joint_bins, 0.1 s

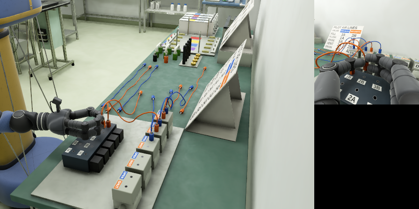R joints 57 69 -116 93 57 -3 164, 807 -513 108, 95 30 0, 30 -95 2, 1, tips 0 -15 160, 15 5 161, -15 12 161. Torso joints 849. Camera 1176 -1233 622, -22 84 -49, 97 26 2

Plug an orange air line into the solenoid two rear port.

125 126 128 125 132 129 127 0 128 128 128 128 128 128 128 128 128 128
